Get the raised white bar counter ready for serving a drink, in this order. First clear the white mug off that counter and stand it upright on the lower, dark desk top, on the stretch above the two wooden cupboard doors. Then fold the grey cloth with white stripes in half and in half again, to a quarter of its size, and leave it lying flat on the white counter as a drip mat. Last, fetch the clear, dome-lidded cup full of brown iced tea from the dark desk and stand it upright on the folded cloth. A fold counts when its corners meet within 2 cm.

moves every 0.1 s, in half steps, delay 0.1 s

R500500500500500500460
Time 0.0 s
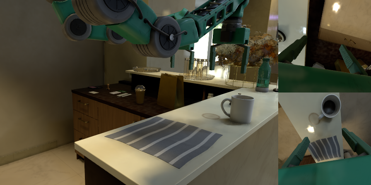C513 R580526447500600500571500429104e511499393 L556534537500600500429500571104e473492497

R500502500500498500460
R500504502500492500460 L498500502
R498508504500484500500 L495502507
R499512508500474500460 L489504511500502500500
R499516508500466500460 L486506518
R499518510500462500460 L482506522500504500500
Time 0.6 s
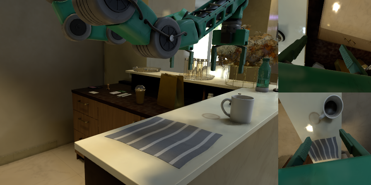C513 R580528448500600500578500437083e511500394 L555535538500600500430500571104e472492497

R499520510500460500460 L479506526
R499520510500460500466 L475508529500504500500
R499520510500460500500 L471510533500504500500
R499520510500460500500 L470512538500506500500
R499520510500460500500 L468512538
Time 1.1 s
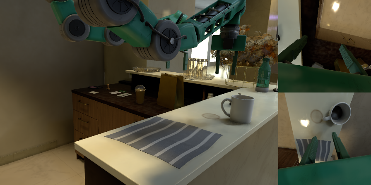C513 R580532450500600500593500463043e511502394 L550536544500600500432500573104e469494499

R499518510500460500500 L468510538500504500500
R499520510500460500500 L468512538500506500500
R499520510500458500500 L468512540500506500500
R499520510500458500500 L470510540500506500500
R499520512500460500500 L468510538
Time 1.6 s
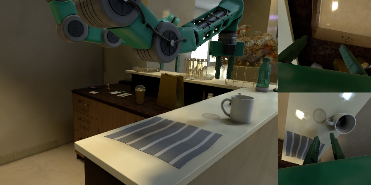C513 R580537453500600500600500498032e511503394 L542539553500600500435500576104e465496502

R499520510500460500500 L468512536500504500500
R499520510500460500500 L470512536500504500500
R499520510500460500500 L475510531500506500500
R499520512502460500500 L479508526
R499518510502460500500 L480506522
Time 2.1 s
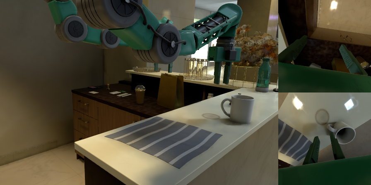C513 R579543455500600500593501536032e511503395 L534542563500600500439501579104e462497505

R499518508500462500500 L484506520500502500500
R501514506500470498500 L489502513
R501510506500480500500 L493502509
R500504502500490500500
R500502502500496500500
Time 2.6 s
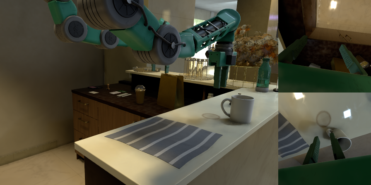C513 R579547457500600500579500561032e511504395 L531543567500600499440501580104e460498507

hold
hold
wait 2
B500502496
B500504489
B500507481
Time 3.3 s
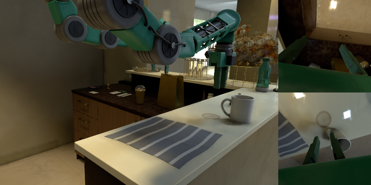C513 R579547457500600500578500562032e511504395 L531543567500600500440501580104e460498507

B499510473
B499513465
B500516459
B500518452
B500520446
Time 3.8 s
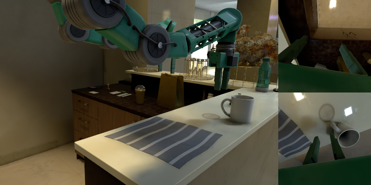C513 R577547449500600500585500553032e503504394 L541543563500600499449501586104e465498511

L500500500 B500522440
B500525435
B500526430
B500528426
B500529423
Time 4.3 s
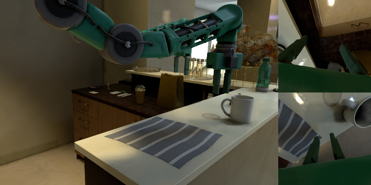C513 R570547431500600500594500533032e486504395 L561543551500600499470500595104e475497517

B500530419
B500531416
B501532415
B501532415
R500500500 B501532414
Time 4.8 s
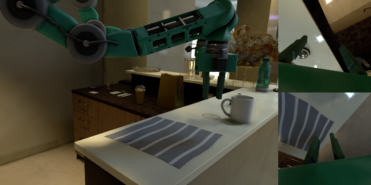C513 R556547411500600500600500503032e464504402 L582543529500600499500501600104e490497522

B500532416
B500532415
B500530419
B501529421
L500500500 B501528425
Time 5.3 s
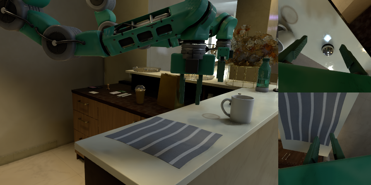C513 R534547396500600500596500472032e444504416 L596543500500600500531501595104e506497522

B500527428
B500525433
B500524437
B500522443
B499519449
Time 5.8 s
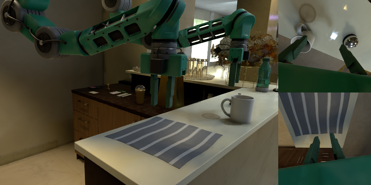C513 R514547389500600500586500448032e432504431 L601543473500600500554501584104e519498518

B499516455
B500514463
B500512470
B500509477
B499505485
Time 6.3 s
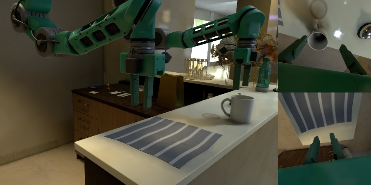C513 R502547388500600500577500436032e427504442 L600543457500600500567500574104e527498514

B500502492
hold
hold
hold
hold
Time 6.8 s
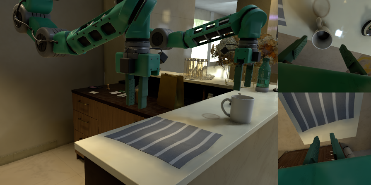C513 R499547387500600500575500433032e426504444 L599543454500600500569501572104e528498513

hold
L500506496
L501516492
L500528486
L500538486
L501544490
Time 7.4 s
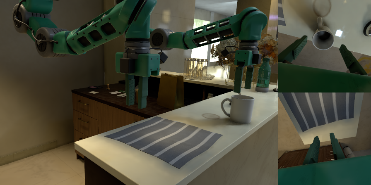C513 R499547388500600500575500433032e426504444 L600546453500600500569501572104e528498512

L502544496
L500536498
L500524500
L500512500
hold
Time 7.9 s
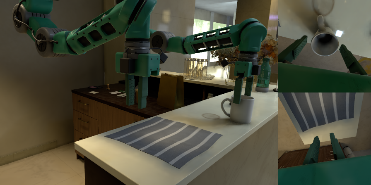C513 R499547388500600500575500433032e426504444 L600555451499600500569501572104e528501512

hold
hold
L500512500500500500494
L500522500500500500460
L500520500500500500460
L502506500500500500460
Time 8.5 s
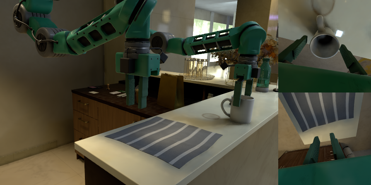C513 R499547388500600500575500433032e426504444 L600558451499600500569501572104e528502512

L500500500500500500461
hold
hold
hold
hold
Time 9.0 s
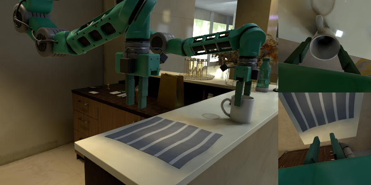C513 R499547388500600500575500433032e426504444 L600559451500600500569501572078e528502512

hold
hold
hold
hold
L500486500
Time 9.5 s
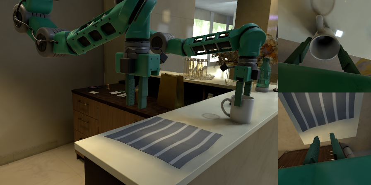C513 R499547388500600500575500433032e426504444 L600559451500600500569500572077e528502512

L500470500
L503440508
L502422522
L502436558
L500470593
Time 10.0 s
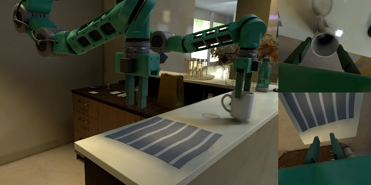C513 R499547387500600500575500433032e426504444 L600552452500600499569501572079e527500513

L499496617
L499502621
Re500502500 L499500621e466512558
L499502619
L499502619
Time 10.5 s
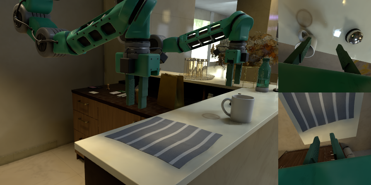C513 R499547388500600500575500433032e426504444 L600545476500600499569501572079e521505526

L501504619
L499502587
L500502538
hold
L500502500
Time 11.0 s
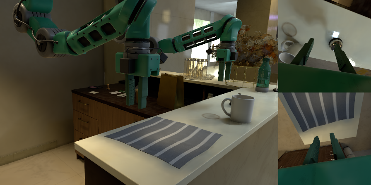C513 R499547388500600500575500433032e426504444 L600545502500600499569501572063e515506535

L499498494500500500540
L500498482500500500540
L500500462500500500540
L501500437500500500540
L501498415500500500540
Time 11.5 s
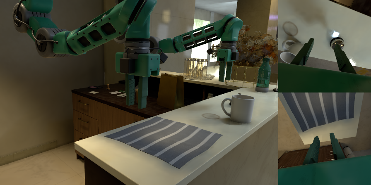C513 R499547388500600500575500433032e426504444 L600545498500600499569501572063e516506534

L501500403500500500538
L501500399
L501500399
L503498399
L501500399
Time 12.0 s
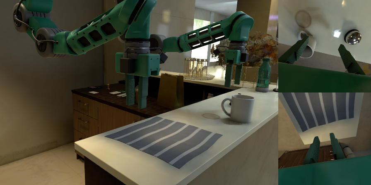C513 R499547388500600500575500433032e426504444 L600545478499600500569501572095e523504524

L502504405
L501512419
L500526444
L501542472498500498500
L499548492
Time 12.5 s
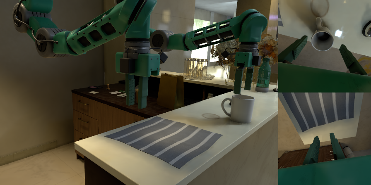C513 R499547387500600500575500433032e426504444 L600547454499600500569501572104e528500513

L500542500
L500526500
hold
hold
hold
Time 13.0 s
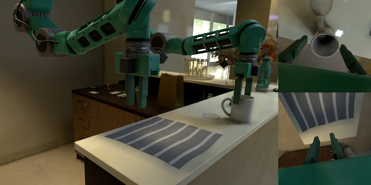C513 R499547388500600500575500433032e426504444 L600556453500600499569501572104e528503513

L500514500
L500530500500500500492
L500538500
L500530500
L502518500
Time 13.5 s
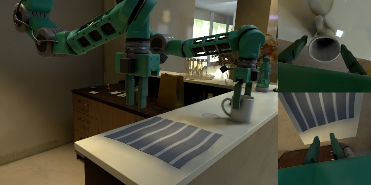C513 R499547388500600500575500433032e426504444 L600561453500600499569501572104e527504513

hold
hold
L500500500500500500467
hold
hold
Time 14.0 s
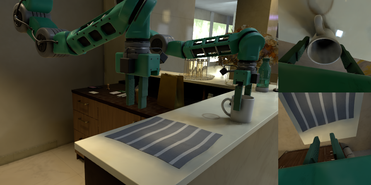C513 R499547388500600500575500433032e426504444 L600563453500600499569501572087e527504513

hold
hold
hold
hold
hold
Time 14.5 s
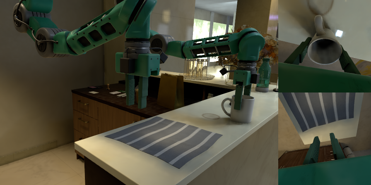C513 R499547388500600500575500433032e426504444 L600563453500600499569501572078e527504513

hold
hold
L500486500
L498470500
Re500502500 L501440506e500480504
L500422520
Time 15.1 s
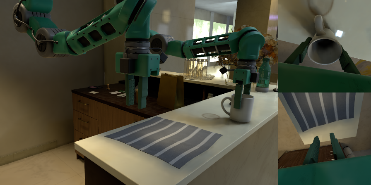C513 R499547388500600500575500433032e426504444 L600562453500600499569501572077e527504513

L500436556
L500466593
L499492615
L501496617
L501498617
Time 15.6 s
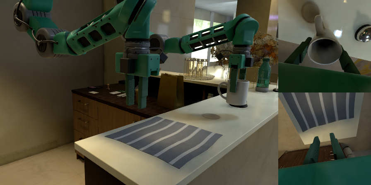C513 R499547388500600500575500433032e426505444 L600549469500600499569501572077e523505521

L501498619
L499500619
L499500619
L499500619
L501500619
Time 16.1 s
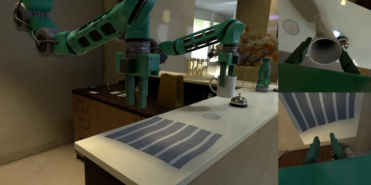C513 R499547388500600500575500433032e426505444 L600549497500600499569501572077e516509534

L501504619
L499508619
L495516617
L495522615
L492530612
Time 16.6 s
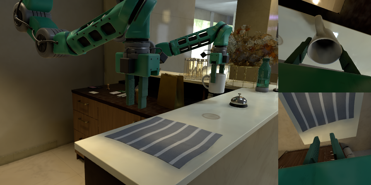C513 R499547388500600500575500433032e426505444 L600550524500600499569501572077e510511543

L490536612
L488544606
L485550604
L485556598
L482562596
